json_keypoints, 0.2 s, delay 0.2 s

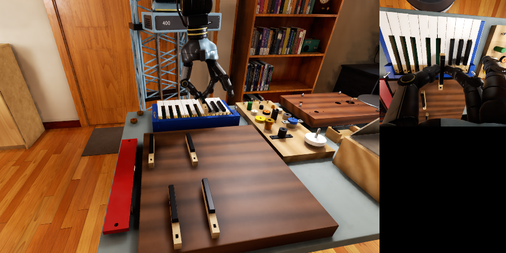R 556 -72 85, 4 9 -100, 26 96 10, 5, tips 0 -17 175, 30 99 175, 0 12 177, -30 96 176. Camera 1136 -387 337, -78 37 -51, 42 91 1
{"arm": {"points": [551.0, -82.9, 204.3, 552.3, -83.9, 83.7, 558.8, -59.7, 86.2], "thumb": [0.0, -16.7, 174.8], "index": [30.3, 98.6, 175.1], "middle": [0.0, 11.8, 177.4], "ring": [-30.3, 95.7, 175.6]}}

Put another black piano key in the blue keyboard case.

{"arm": {"points": [518.0, -82.2, 186.1, 518.9, -80.6, 65.7, 524.1, -61.4, 67.7], "thumb": [0.0, -7.1, 170.8], "index": [30.3, 99.1, 175.1], "middle": [0.0, -3.2, 171.1], "ring": [-30.3, 95.3, 175.8]}}
